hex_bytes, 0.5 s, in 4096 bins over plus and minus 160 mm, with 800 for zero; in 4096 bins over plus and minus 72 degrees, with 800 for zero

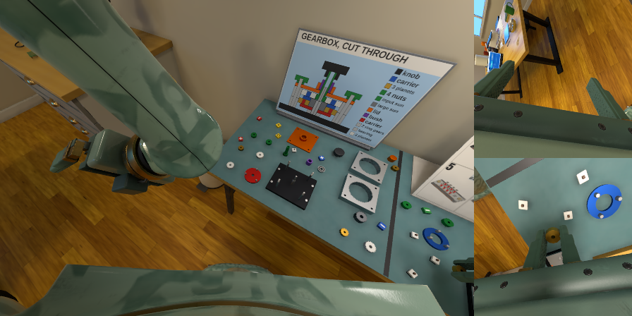R 516 465 5, -1 100 2, 68 -1 73, 21. L -232 263 144, -85 53 7, 53 83 18, 110. Base. Camera 1310, 0 83 56, 100 0 0

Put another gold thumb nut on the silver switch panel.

4507BA8D57F87FE706FFF800800800800800800000800800800
